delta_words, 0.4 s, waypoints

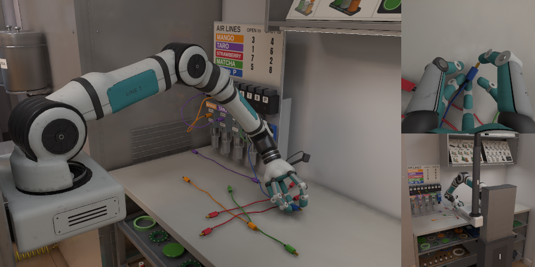R 282 562 973, 36 75 -55, -92 20 -33, 31, tips 0 -27 147, 43 -14 147, 15 23 141, -9 13 147, -12 -4 146. Base. Camera 594, 0 32 95, 100 0 0

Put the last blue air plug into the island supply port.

R right 0 tipaway 0 close 14t500512500i490504502m496492501r500500500l501500500 B500500500
